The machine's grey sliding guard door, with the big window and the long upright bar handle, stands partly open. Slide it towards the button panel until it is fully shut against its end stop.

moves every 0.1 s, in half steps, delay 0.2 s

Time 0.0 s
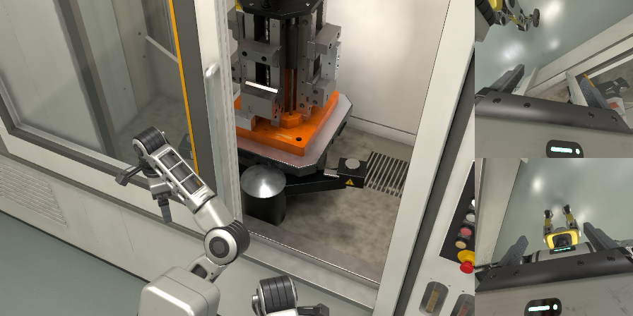C545 R506762376500600500528500404110e515741312 L438762477500600500472500596110e482742431

hold
L499504506507498503500e503500491
L497510519515496508500e508500476
L495514529525494514500e520508472
L495516539534494519500
L494516550540494522500
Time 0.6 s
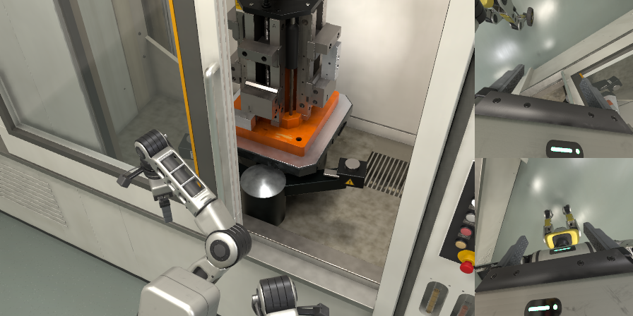C545 R506762376500600500528500404110e515741312 L438764480496600508471491595110e482742428

L495514556544494523500
L498508557547496525500e551558491
L498504557547496525500
L501500555547498526500
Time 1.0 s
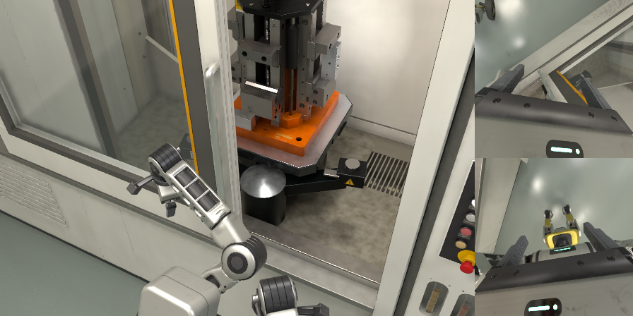C545 R506762376500600500528500404110e515741312 L437767491480591537471459586110e491749425

L503496552545500527500
L504492548545500529500
L506490546544500531500
L509490539542502531500e533582492
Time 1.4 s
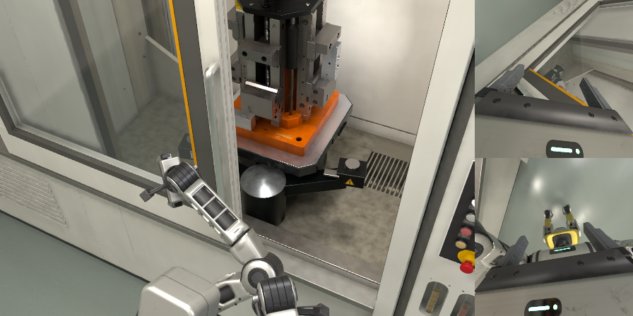C545 R506762376500600500528500404110e515741312 L437767502463568564481427566110e501762422

L508488533540502534492e528594507
L507486527539502536500e523598506
L506488521537500538492e516606509
Re500500500 L506488513533500541500e506610513
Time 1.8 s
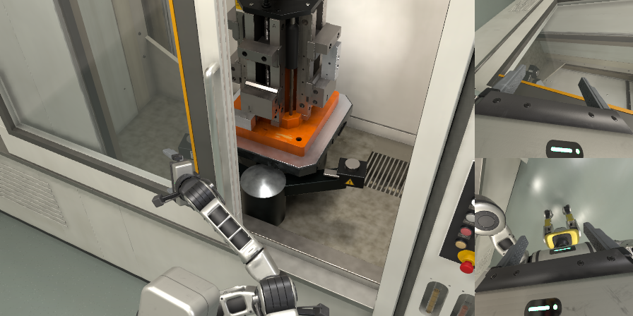C545 R506762376500600500528500404110e515741312 L438764510451534581502408540102e508780422

L503488508532500543495
L503488504528498544500
L502488498526496544494
L504484497520498547500
